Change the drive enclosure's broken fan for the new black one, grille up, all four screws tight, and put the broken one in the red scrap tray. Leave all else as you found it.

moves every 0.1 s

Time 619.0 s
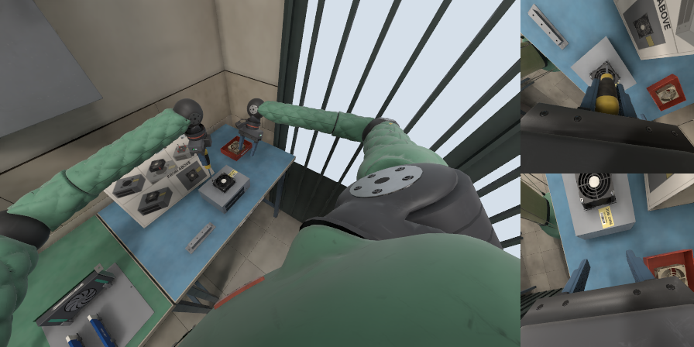C550 R484655412474590465419499558066e613600378 L444633376499600500493500600029e361599283 E462550

hold
L499503499500502499500
L499502499500510499500
L500502498501520500500
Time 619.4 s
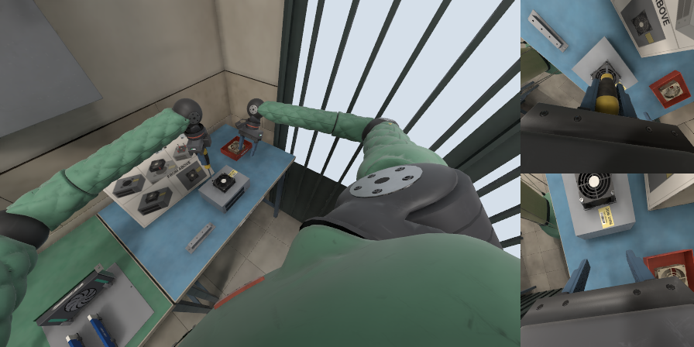C550 R484655412474590465419499558066e612600379 L444633376500600500503500600029e360598283 E462550

L500502498501529500500
L501502498501535500500
L501501498501538500500
L501501498501538500500
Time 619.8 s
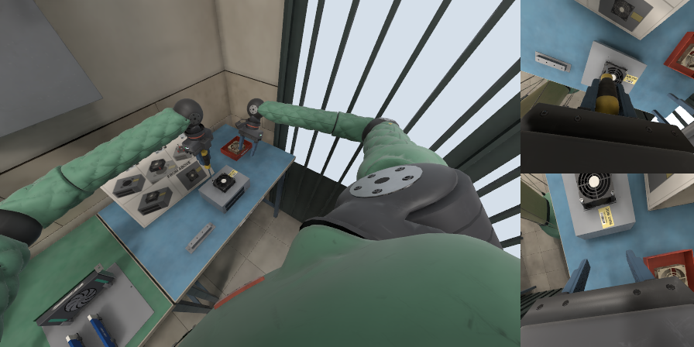C550 R484655412474590465419499558066e612600379 L445633376500600501551499586029e359594284 E462550

L501501499500538500500
L501502499500538500500
L500502499500538499500
L499501497501539499500
